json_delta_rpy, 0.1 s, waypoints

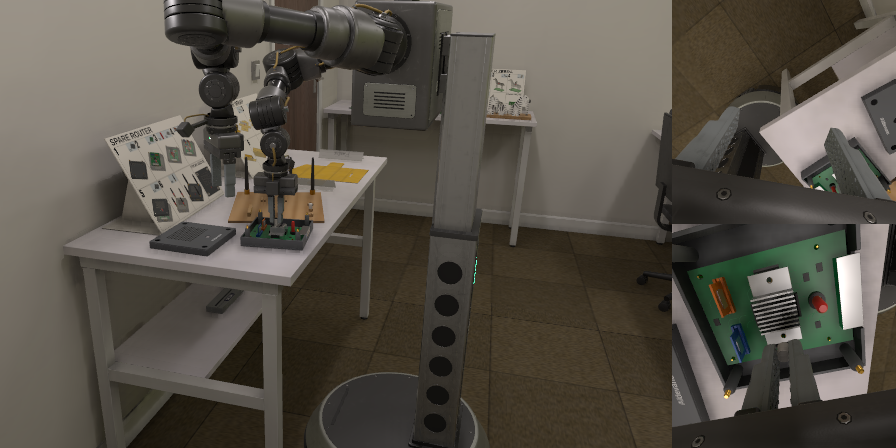R 361 62 71, 0 0 -100, -99 -15 0, 10. L 370 348 238, 1 0 -100, 70 -71 0, 80. Base. Camera -197 1455 596, 25 -91 -34, -96 -28 2

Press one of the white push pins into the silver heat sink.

{"right": {"position": {"x": 1.9, "y": 0.6, "z": -10.0}, "rotation": {"roll": 0.3, "pitch": 0.2, "yaw": 0.6}, "grip": 0.00}, "left": {"position": {"x": 0.2, "y": 1.1, "z": -0.7}}}
